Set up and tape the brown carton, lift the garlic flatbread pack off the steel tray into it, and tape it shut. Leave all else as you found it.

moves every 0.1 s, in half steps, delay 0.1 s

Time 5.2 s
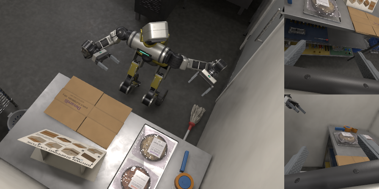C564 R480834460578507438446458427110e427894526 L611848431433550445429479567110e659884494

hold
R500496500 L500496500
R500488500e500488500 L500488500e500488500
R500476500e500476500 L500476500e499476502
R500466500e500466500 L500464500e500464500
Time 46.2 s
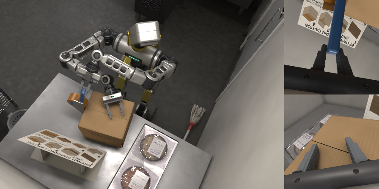C564 R489837376528540413405500469060e411821459 L446791388463563431593521469022e529781406

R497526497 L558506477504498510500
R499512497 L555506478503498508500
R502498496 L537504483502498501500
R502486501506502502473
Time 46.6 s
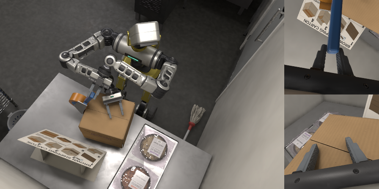C564 R489837376527543414405500470060e411820459 L457792384456560434590533470023e543784396

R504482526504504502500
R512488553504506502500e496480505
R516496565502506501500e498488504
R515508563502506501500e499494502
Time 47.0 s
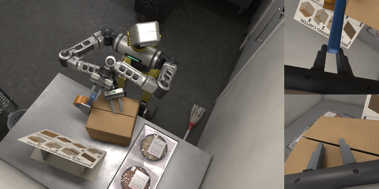C564 R491833384525545414404500472033e411816459 L458792383458562433591530471022e544784396

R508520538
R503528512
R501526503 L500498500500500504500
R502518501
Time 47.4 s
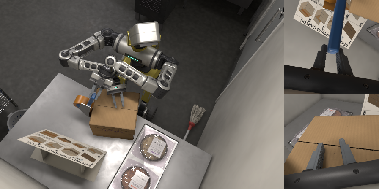C564 R492837391523545414403500474033e411817459 L458792383458562433591530470022e544784396

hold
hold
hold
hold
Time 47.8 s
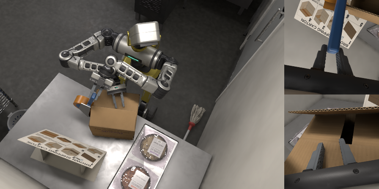C564 R492837391523544413403500474033e411818459 L458792384458561433590531470022e544784396

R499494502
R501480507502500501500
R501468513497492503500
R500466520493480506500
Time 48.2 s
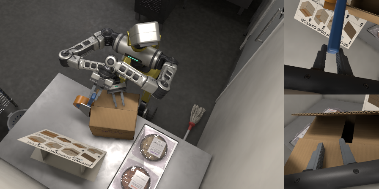C564 R493834392524545414404500473033e411816459 L458792383458561433591531470022e544784396

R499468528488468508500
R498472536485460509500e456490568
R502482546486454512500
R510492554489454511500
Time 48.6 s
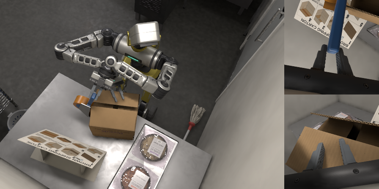C564 R492827399543539418414490450033e404814470 L458792383457561433590531470022e545784396

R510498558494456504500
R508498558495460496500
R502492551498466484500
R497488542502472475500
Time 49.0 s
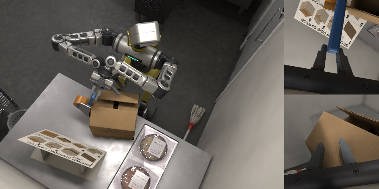C564 R494827412566535434434487426033e397813485 L458792383457561433590531470022e545784396

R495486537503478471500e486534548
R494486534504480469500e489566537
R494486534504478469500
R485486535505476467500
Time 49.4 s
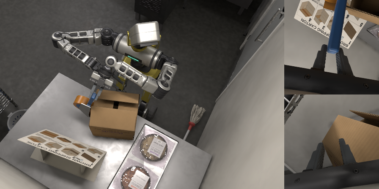C564 R493823420583520447446503416033e394820496 L458792383457561433590531470022e545784396

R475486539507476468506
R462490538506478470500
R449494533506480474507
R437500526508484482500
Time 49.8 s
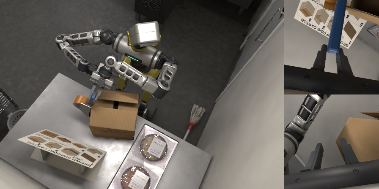C564 R485821428593502462463518409046e395838505 L458792383457561433590531470022e545784396

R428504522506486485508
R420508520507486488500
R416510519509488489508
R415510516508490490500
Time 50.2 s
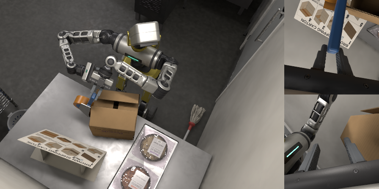C564 R469822432596493471474527407062e396841515 L458792383457561433590531470022e545784396

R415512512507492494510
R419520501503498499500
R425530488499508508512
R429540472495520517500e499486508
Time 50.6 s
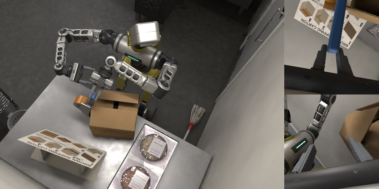C564 R450825434596491473477530407084e397840520 L458792383457561433590531470022e545784396

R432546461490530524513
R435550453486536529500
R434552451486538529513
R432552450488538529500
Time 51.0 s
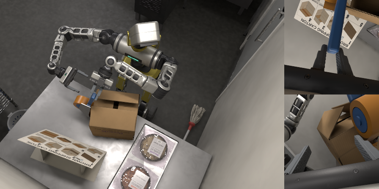C564 R435836424587505452451516414109e397837522 L458792383458561433590531470022e545784396

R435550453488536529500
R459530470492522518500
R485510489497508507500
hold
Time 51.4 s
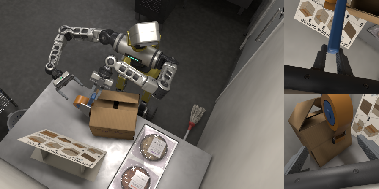C564 R424844416574514434434500425110e397838523 L458792383458561433591531470022e545784396

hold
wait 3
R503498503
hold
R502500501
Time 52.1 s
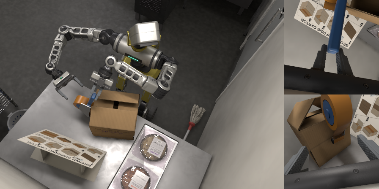C564 R424844416574514434433500426110e397837524 L458792383458561433590531470022e545784396

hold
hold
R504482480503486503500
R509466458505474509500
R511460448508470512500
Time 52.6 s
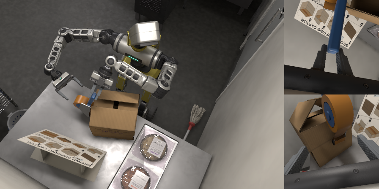C564 R425841414578516440439499421110e396839520 L458792384457561433590531470022e545784396

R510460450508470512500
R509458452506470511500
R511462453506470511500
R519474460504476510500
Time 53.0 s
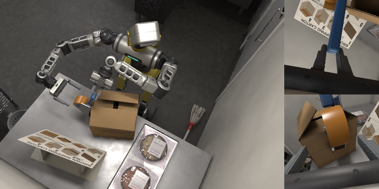C564 R427832403588526460459499409110e397839494 L458792383458561433590531470022e545784396

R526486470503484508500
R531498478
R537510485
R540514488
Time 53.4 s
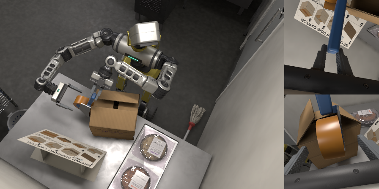C564 R433830396590531470469500405110e400835479 L458792383457561433590531470022e545784396

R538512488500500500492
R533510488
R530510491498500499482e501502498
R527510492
